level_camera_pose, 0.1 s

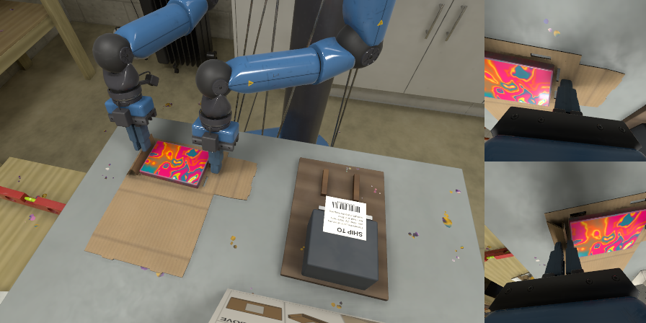R -265 560 460, 2 96 -27, 97 -8 -23, 10. L -81 587 408, -7 96 -26, 96 0 -27, 0. Base. Camera 1385, -2 81 58, 100 3 0
R434640365502596473597492477010 L480647352493596474596500473000 B500500500

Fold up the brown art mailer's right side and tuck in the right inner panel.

R434642365502596473597491477008 L480649352493597475596500473000
